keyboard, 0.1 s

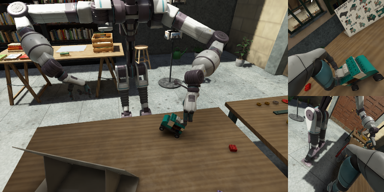R -421 579 958, 0 100 -1, 96 0 29, 59, tips 21 4 153, 21 112 154, 9 55 92. L 236 621 752, -1 100 -1, 16 1 99, 12, tips 21 -35 152, 29 -79 155, 9 -56 78. Base. Camera 723, 0 52 86, 100 1 0

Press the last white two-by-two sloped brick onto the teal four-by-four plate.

L> r3 x12 thumb 0 3 2 index 0 -4 2
